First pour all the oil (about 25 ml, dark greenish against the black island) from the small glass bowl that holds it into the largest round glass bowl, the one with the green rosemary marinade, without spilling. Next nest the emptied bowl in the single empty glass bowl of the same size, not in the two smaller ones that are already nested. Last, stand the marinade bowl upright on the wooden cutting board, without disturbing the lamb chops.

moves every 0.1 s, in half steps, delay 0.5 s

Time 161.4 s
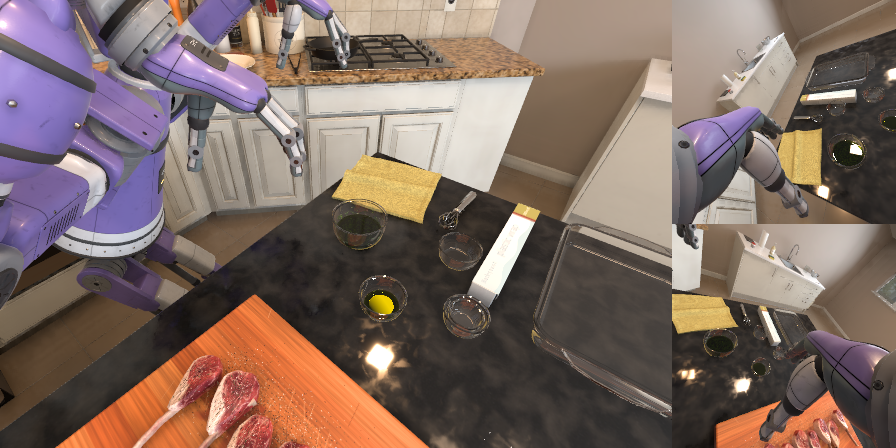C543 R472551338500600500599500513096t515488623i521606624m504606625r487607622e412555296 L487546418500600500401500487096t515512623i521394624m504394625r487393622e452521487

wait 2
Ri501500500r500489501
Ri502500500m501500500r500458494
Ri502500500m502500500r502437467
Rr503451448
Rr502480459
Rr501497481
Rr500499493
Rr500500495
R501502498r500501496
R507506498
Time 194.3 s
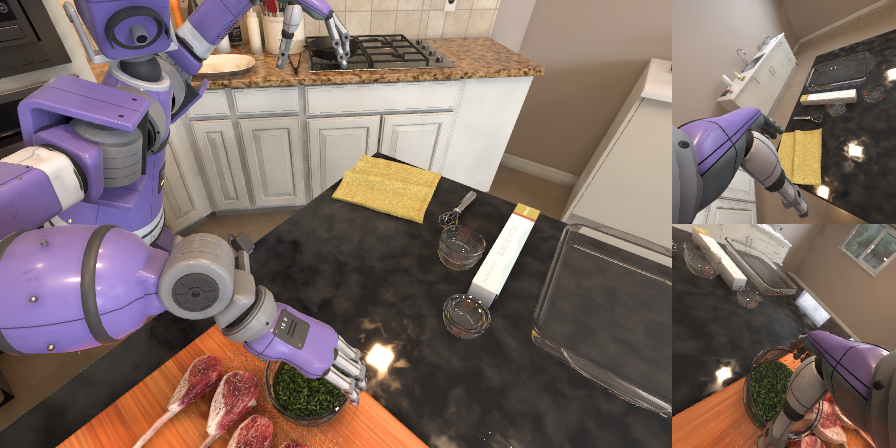C543 R490614304500600500598500478096t516478618i522617617m504615621r487614618e393557296 L487546418500600500401500487096t515512623i521394624m504394625r487393622e452520487

hold
R500492500t500500499
R499482502
R499460502
R500436500
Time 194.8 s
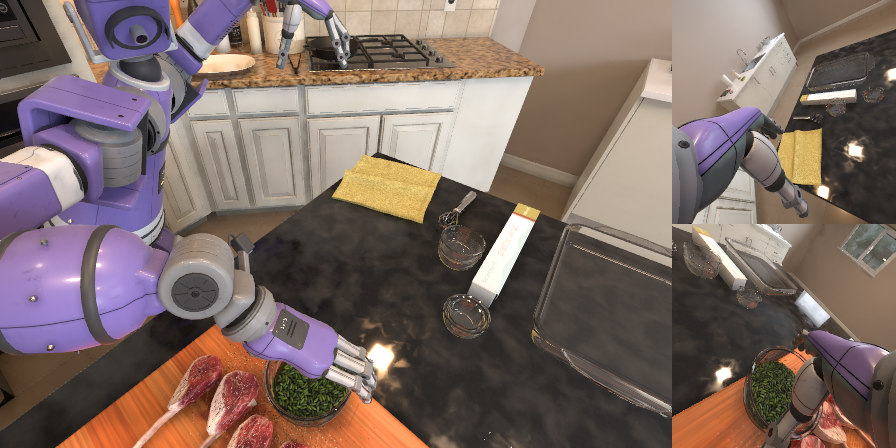C543 R490614304500600500598500478096t515464607i521630607m504629609r488630605e392557296 L487546418500600500401500487096t515512623i521394624m504394625r487393622e452520487

R500416500
R500408500e508504496
R500418500e514508496
R501440498
R500470500
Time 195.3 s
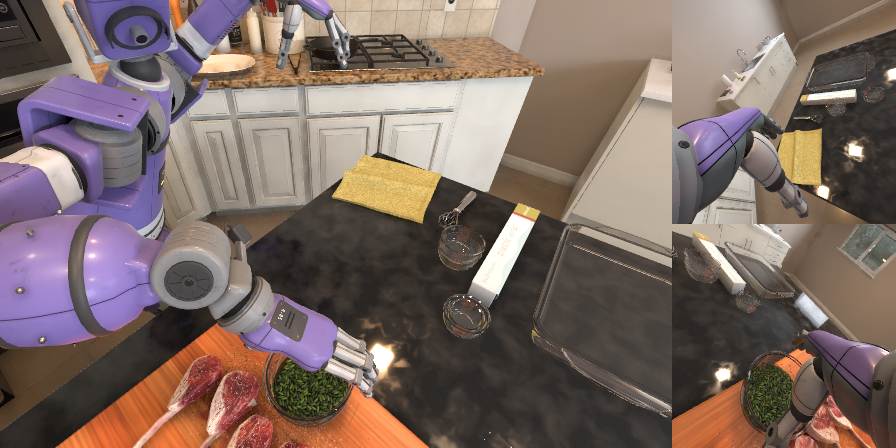C543 R490608304500600499598500478096t515464606i521630607m504631608r488631605e392557296 L487546418500600500401500487096t515512623i521394624m504394625r487393622e452520487

R501484498
hold
hold
hold
hold
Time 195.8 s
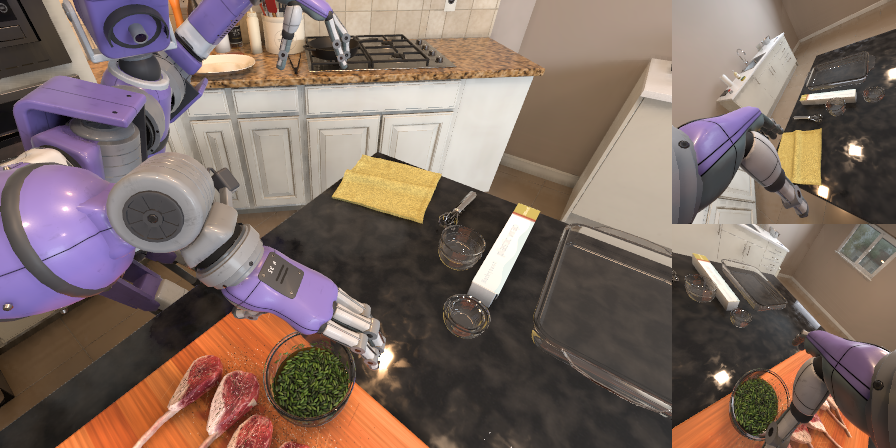C543 R490589304500600500598500478096t515464606i521630607m504631608r488631604e394557296 L487547418500600500401500487096t515512623i521394624m504394625r487393622e452520487

hold
hold
hold
hold
hold
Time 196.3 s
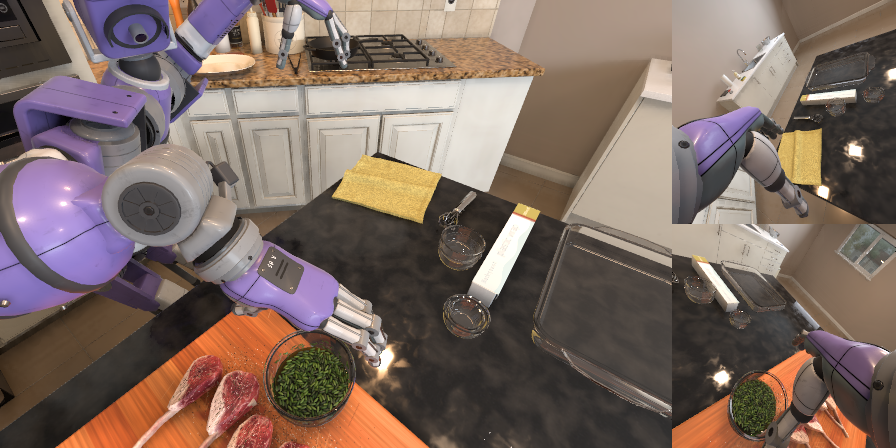C543 R490588304500600500598500478096t515464606i521630607m504631608r488631604e395557296 L487546418500600500401500487096t515512623i521394624m504394625r487393622e452520487

hold
hold
hold
hold
hold
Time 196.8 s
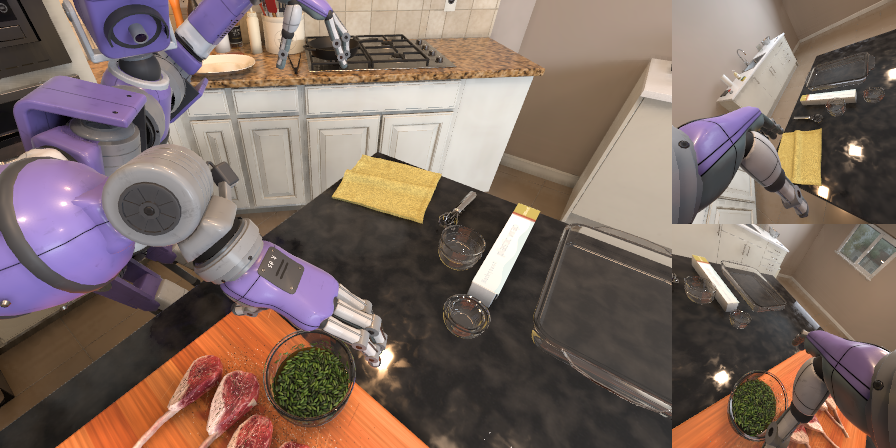C543 R490588304500600500598500478096t515464606i521630607m504631608r488631604e395557296 L487546418500600500401500488096t515512623i521394624m504394625r487393622e452520487

hold
hold
hold
hold
hold
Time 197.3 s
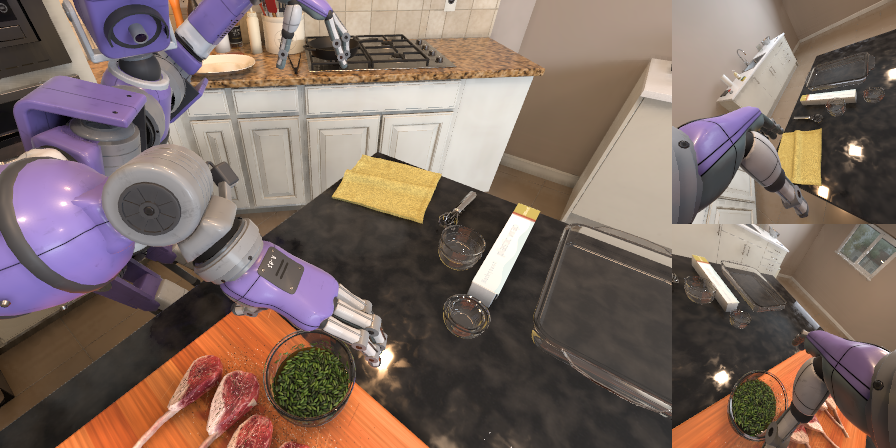C543 R490588304500600500598500478096t515464606i521630607m504631608r488631604e394557296 L487546418500600500401500487096t515512623i521394624m504394625r487393622e452520487

hold
hold
hold
hold
hold
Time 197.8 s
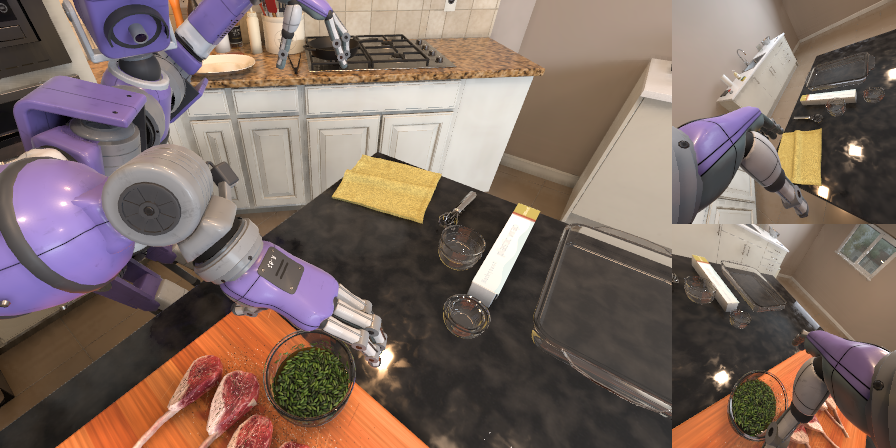C543 R490588304500600500598500478096t515464606i521630607m504631608r488631604e394557296 L487546418500600500401500487096t515512623i521394624m504394625r487393622e452520487

hold
hold
hold
hold
hold
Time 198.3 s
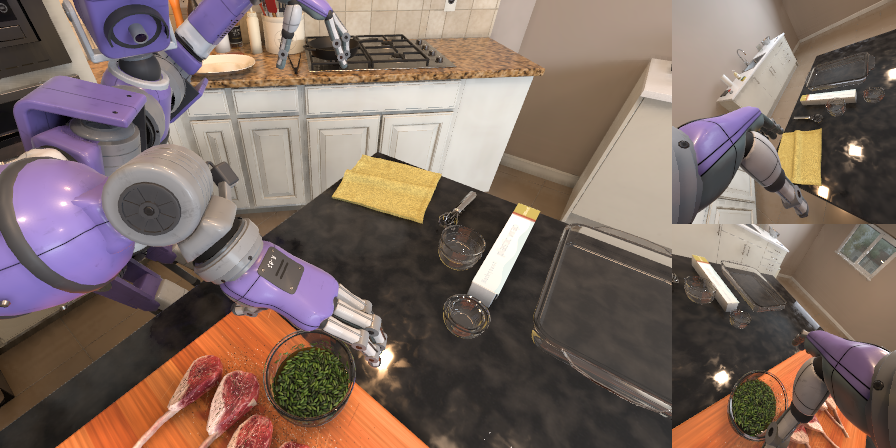C543 R490588304500600500598500478096t515464606i521630607m504631608r488631604e394557296 L487546418500600500401500487096t515512623i521394624m504394625r487393622e452520487

hold
hold
hold
hold
hold
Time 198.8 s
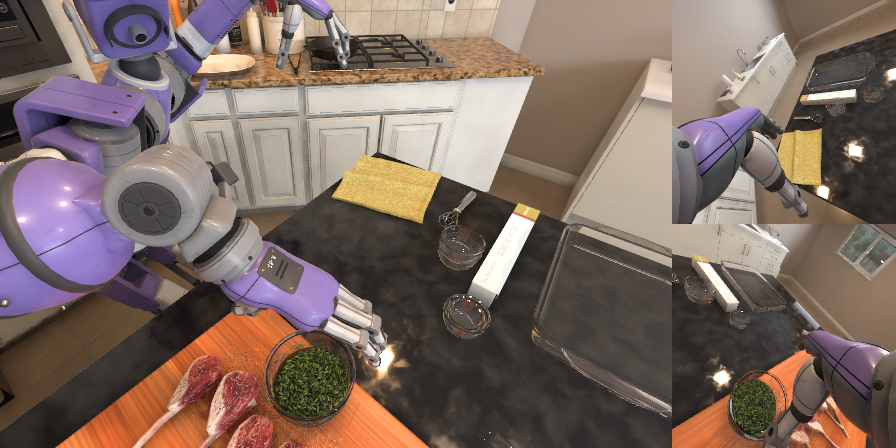C543 R490588304500600500598500478096t515464606i521630607m504631608r488631604e394557296 L487546418500600500401500487096t515512623i521394624m504394625r487393622e452520487

done
